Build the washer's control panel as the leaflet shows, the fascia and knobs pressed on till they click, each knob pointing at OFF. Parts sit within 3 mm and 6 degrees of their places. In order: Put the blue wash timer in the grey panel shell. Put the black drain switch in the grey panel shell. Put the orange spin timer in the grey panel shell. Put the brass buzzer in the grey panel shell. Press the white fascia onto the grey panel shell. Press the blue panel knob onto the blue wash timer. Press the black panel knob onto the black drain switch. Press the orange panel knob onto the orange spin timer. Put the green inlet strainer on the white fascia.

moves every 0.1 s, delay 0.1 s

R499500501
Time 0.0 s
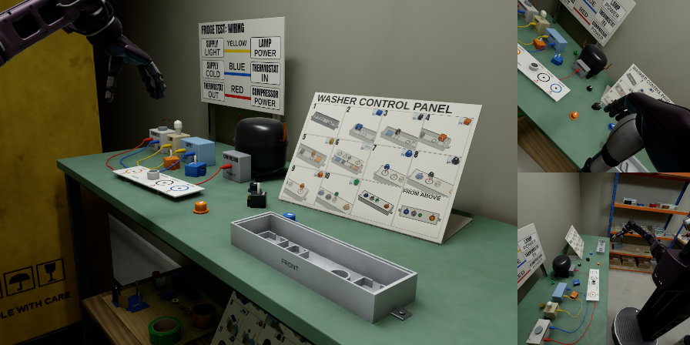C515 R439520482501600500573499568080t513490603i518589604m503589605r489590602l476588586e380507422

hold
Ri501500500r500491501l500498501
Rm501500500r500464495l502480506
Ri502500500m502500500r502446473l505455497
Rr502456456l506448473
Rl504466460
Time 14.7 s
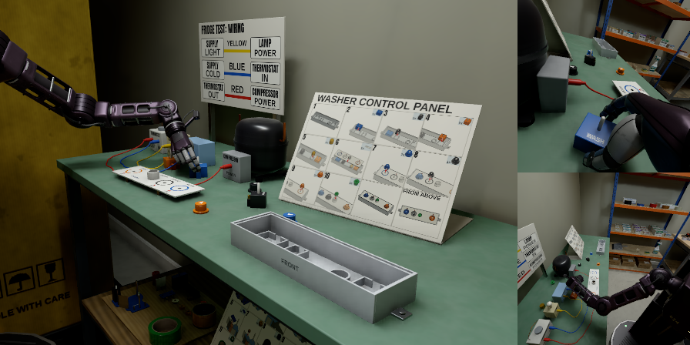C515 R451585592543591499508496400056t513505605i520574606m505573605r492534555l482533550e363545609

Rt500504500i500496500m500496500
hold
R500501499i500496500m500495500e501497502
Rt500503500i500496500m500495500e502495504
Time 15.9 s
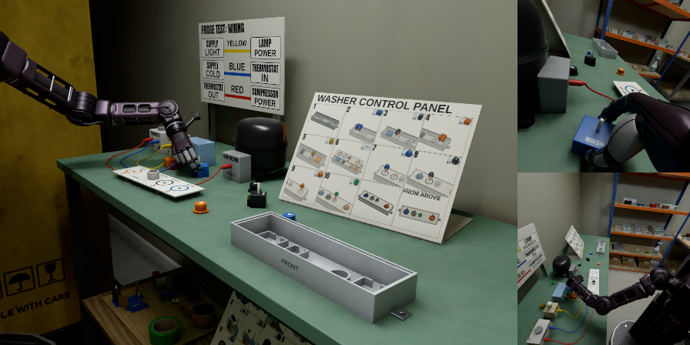C515 R452586592543591499508495400043t513510605i519566606m505565606r492534555l482533550e363544610

Rt501520496i500489498m500493497r500500498l500500498
R499499499t502533491i499483496m500488496
Rt503537488i498480495m499485495r500500497
Ri498478495m499484495l501500498
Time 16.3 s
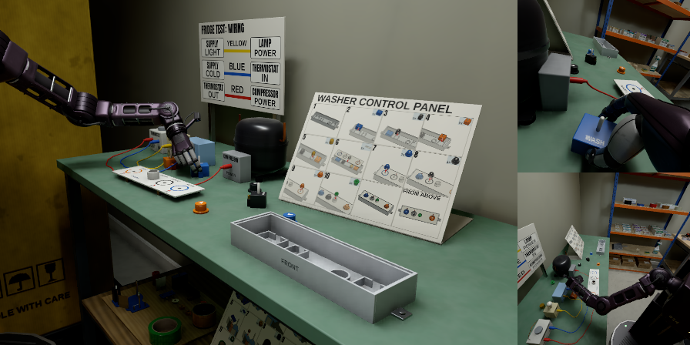C515 R452586592542591499508496400040t512512604i520566605m506565605r492534554l482533548e363544610

Rr500500498
Rr500500498l501500498
Rr500500498l500500498
hold
Rt504535488i498477494r500500498l500500498
R499497500
R499487499
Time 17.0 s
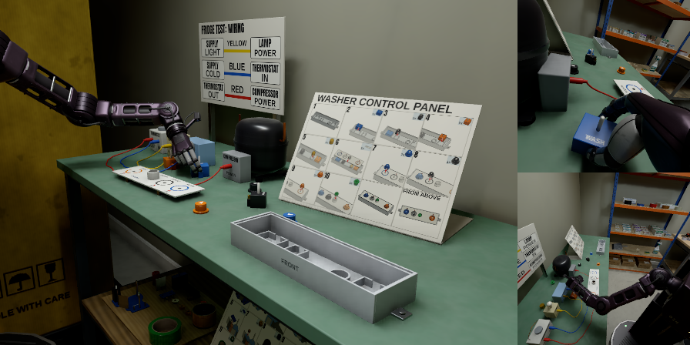C515 R452586592542591499508496400040t512513604i520567606m505565605r492534549l482533545e363544610

R500474497500499499500r500501498l500501499
R504466486500494497500e497493508
R508463474500488496500
R512469462500483494500
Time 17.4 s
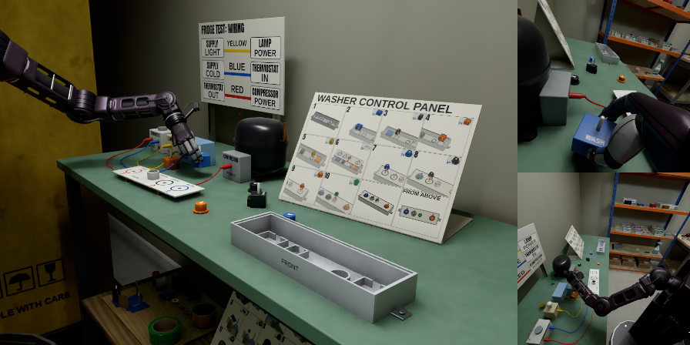C515 R454574587545589503516495401040t512513604i520567606m505565605r492534548l482534544e362542613

R515476457500481493500
R514484461500484494500t505535488r499501499l500501499
R510490471500488495500
R505495485500493497500
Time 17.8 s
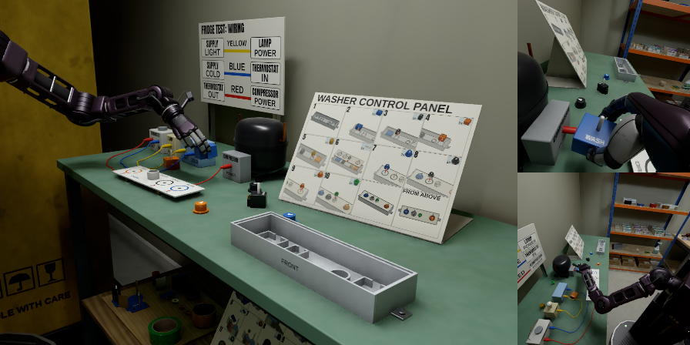C515 R460567573550586514536494407040t512513604i520567606m505565605r492535547l482535543e364544609

hold
hold
hold
hold
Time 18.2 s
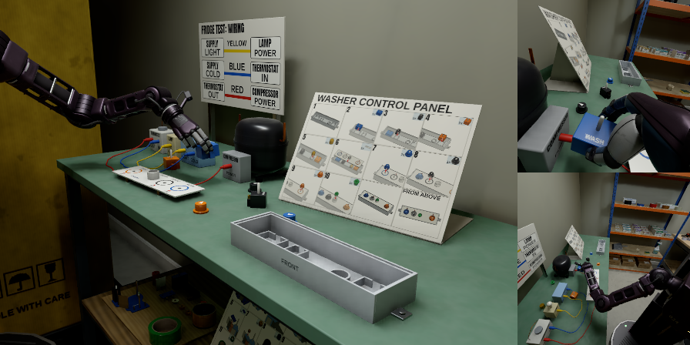C515 R461566571551585515539493408040t513513604i520567606m505565605r491535547l482535543e365545607

hold
B500497498
B500490494
B501482489
B501475484
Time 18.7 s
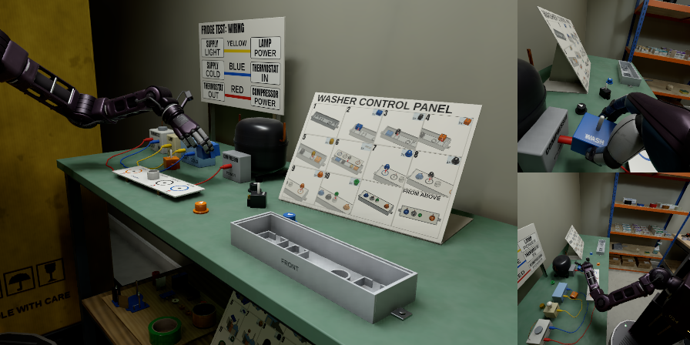C515 R463566569551585515538493408040t513513604i520567606m505565605r491535547l482535543e370545605

B501469480
B501462476
B501457473
B500452470
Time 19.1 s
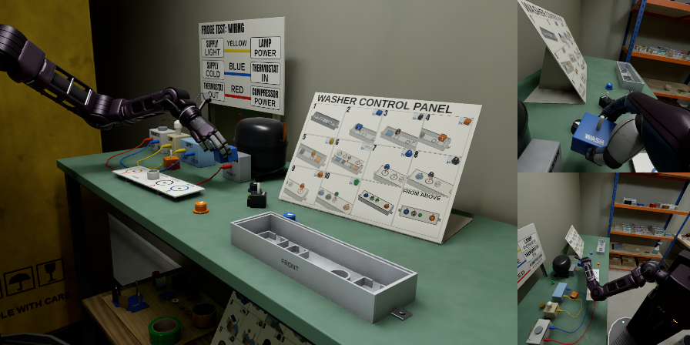C515 R477567558551585512533493406040t513513604i520567606m505565605r491535547l482535543e384545600

R499499499 B500447467
B501444464
B501442463
B501440462
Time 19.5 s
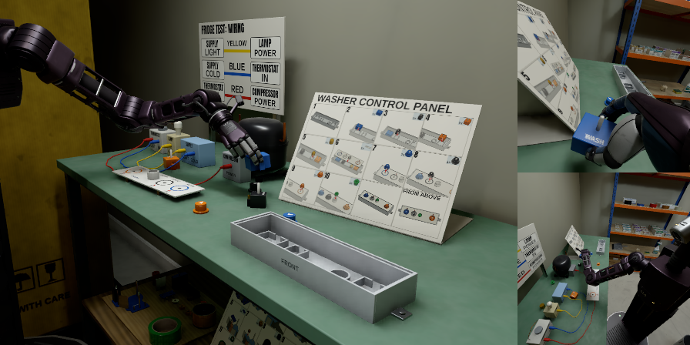C515 R502567532552585506522493403040t513513604i520567606m505565605r491535547l482535543e418545583

Rt503535489r500501500 B500440462
B500441463
B500443464
B501444464
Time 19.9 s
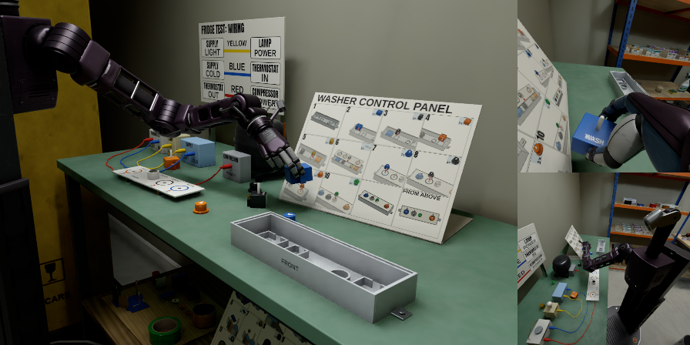C515 R525567504553585500511493401040t513513604i520567606m505564605r491536547l482535543e446545564

B501448466
B501453470
B501458474
B501463477
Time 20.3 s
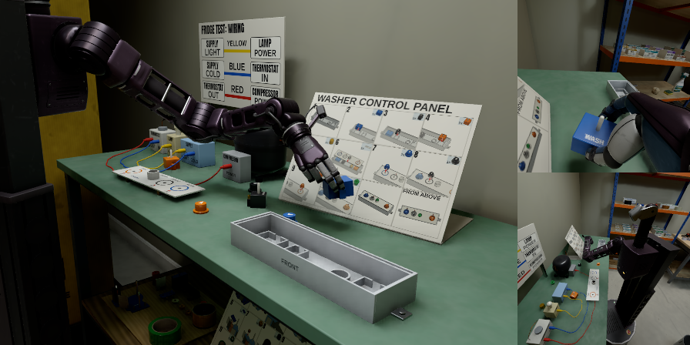C515 R541567478552585495502493400040t513513604i520567606m505564605r491536547l482535543e468545546

B500470481
B500477485
B501484490
B501492495
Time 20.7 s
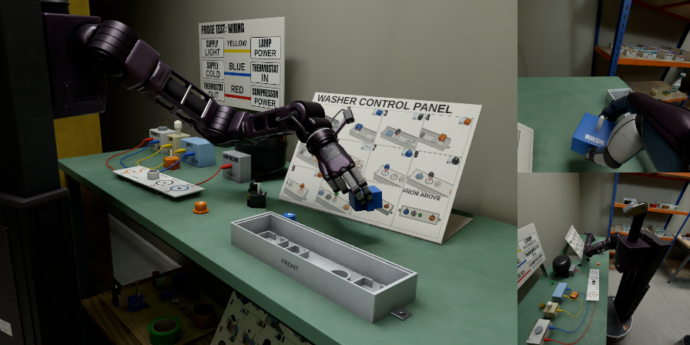C515 R549567462552585492496493400040t513513604i520567606m505564605r491536547l482535543e478545536

hold
hold
hold
hold
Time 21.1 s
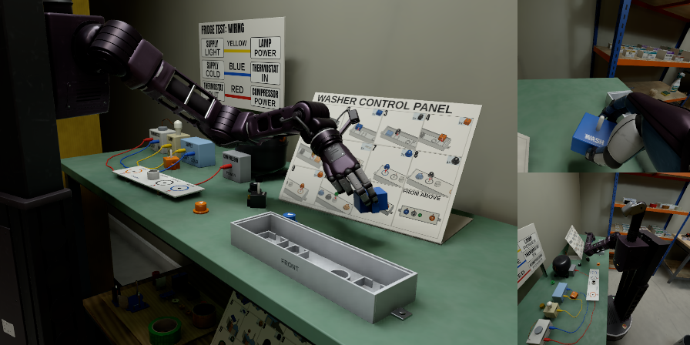C515 R549566462552585492496493400040t513513604i520567606m505564605r491536547l482535543e479545536

hold
hold
Rt502535489i498476494m500485496
hold
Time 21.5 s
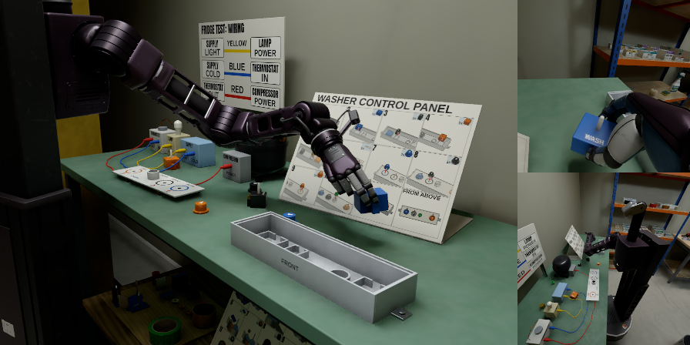C515 R550567461552585492496493400040t513513604i520567606m505564605r491536547l482535543e479545536

hold
R495506499499492501500
R492514498498483501500
R488518498498476502500
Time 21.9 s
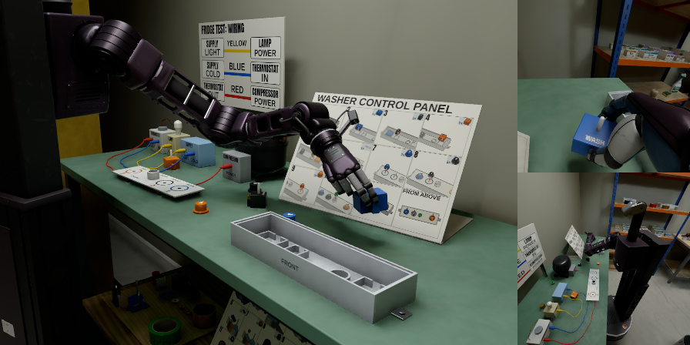C515 R549568461552585495503492400040t511513604i521566606m506565605r491536547l482535543e476549534

R485516497497471502500
R484509497497469502500t505535488
R483502497497468501500
R483496497497467501500
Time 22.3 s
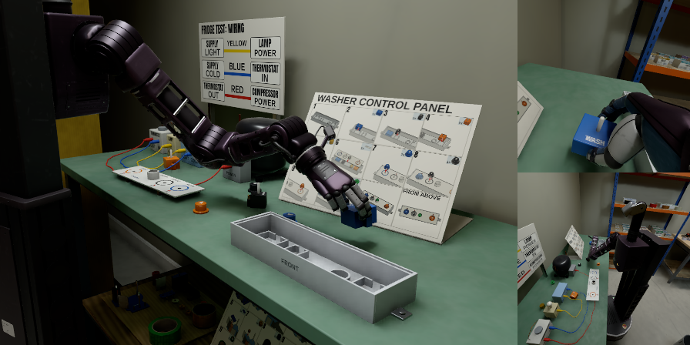C515 R544574461548587512542489410040t511513604i521566606m506565605r491536547l482535543e467560523

R483492497496467500500
R484490498496470500500
R485490498497473500500e478511449
R483490499497473500500e462510428
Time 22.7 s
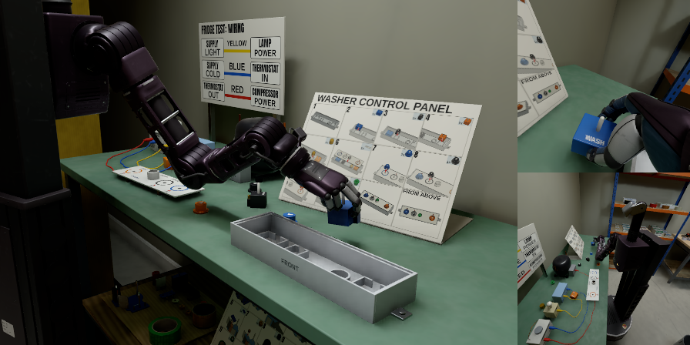C515 R539571460539588526576485437040t512513604i521566606m506565605r491536547l482535543e460566506

R479491499497470500500t506535488i497476493e455502419
R476492499497468500500e459491425
R474492499498468499500e464483433
R472493499498468499500e467476440
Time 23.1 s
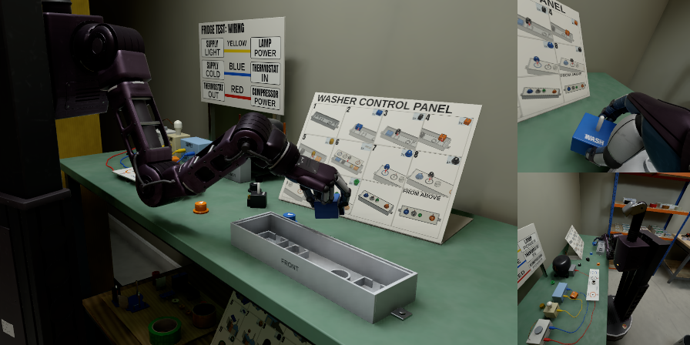C515 R531568460526590534595483474040t514513604i520567606m506564605r491536547l482535543e442564476

R470494499497467499500e470471445
R468496499497467499500e473468452
R467498500497468499500t501536488e476466458
R468503501498470499500e480468466
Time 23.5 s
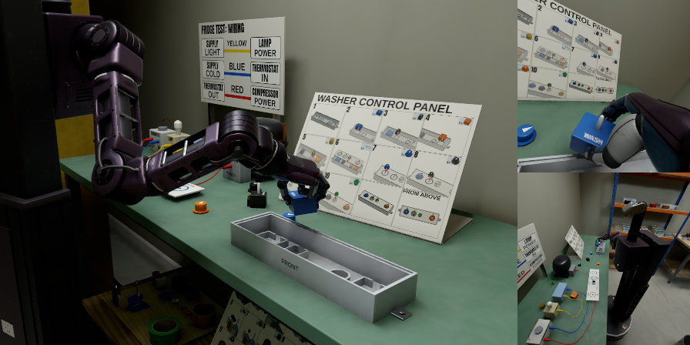C515 R518566461510592539596481519040t515513604i520567606m506564605r491536547l482535543e430552457

R471510501498474499500e484474475
R478517500499481500500e489482484
R487522500499490500500e494489492
R494520501499496500500e497495497
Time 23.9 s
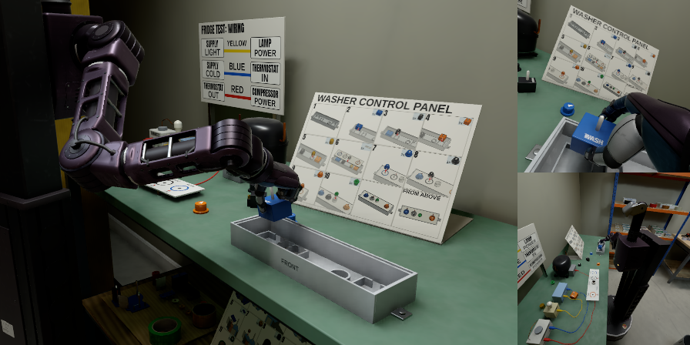C515 R508571461499593538585481549040t514513604i520567606m506564605r491536547l482535543e425544449

Re500498499
hold
R500499501500500500500
hold
hold
